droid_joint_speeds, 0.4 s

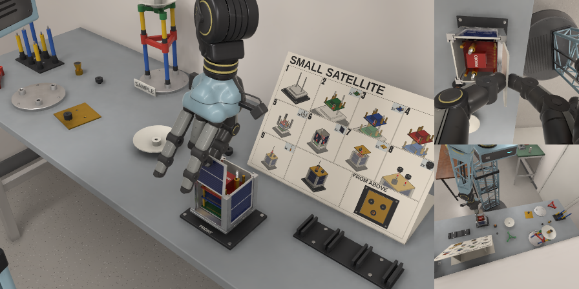R joints 25 59 -22 128 88 19 70, 345 -306 207, -8 7 -99, -95 29 10, 0, tips 0 -12 175, 30 98 175, 0 8 177, -30 107 171. Torso joints 858. Base. Camera -328 -623 774, 74 33 -59, 41 -91 0

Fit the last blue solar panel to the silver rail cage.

[-0.02, 0.01, 0.03, 0.02, 0.18, -0.07, -0.13, 1.00, 0.000, 0.000, 0.000, 0.000, 0.000, 0.000, 0.000, 0.000, 0.000, 0.000, 0.000, 0.000, 0.000, 0.000, 0.000, 0.000]
